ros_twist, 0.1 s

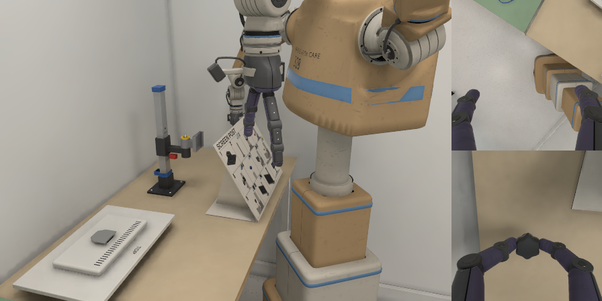R 108 -671 847, 1 0 -100, 51 86 1, 25, tips 0 -20 145, 0 22 146. L 350 347 1225, 0 0 -100, 0 -100 0, 126, tips 0 75 146, 0 -74 147. Base. Camera 558 925 1447, -23 -91 -36, -97 25 -3

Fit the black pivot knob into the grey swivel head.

right_twist: {linear: {x: 0.078, y: -0.019, z: 0.014}, angular: {x: 0.01, y: 0.01, z: 0.63}}
right_gripper: {position: 0.010}
right_thumb: {thumb_x: 0.000, thumb_y: 0.000, thumb_z: 0.000}
right_index: {index_x: 0.000, index_y: 0.000, index_z: 0.000}
left_twist: {linear: {x: 0.000, y: 0.000, z: 0.000}, angular: {x: 0.00, y: 0.00, z: 0.00}}
left_gripper: {position: 0.126}
left_thumb: {thumb_x: 0.000, thumb_y: 0.000, thumb_z: 0.000}
left_index: {index_x: 0.000, index_y: 0.000, index_z: 0.000}
cmd_vel: {linear: {x: 0.000, y: 0.000}, angular: {z: 0.00}}
